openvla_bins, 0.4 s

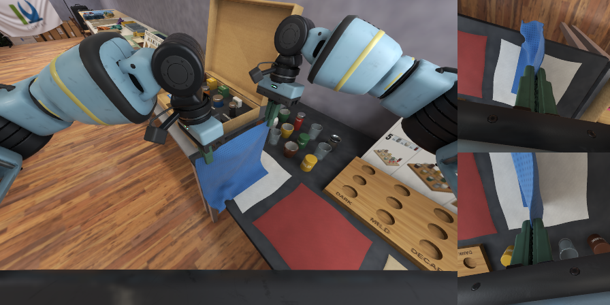R 123 -95 468, -11 76 64, -63 -55 55, 2. L -53 13 377, 8 68 73, -62 -53 57, 2. Base. Head 0 49. Camera 1318, 0 -66 -75

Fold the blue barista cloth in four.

116 129 153 130 129 127 1 115 130 153 127 129 127 0 128 128 128 128 128
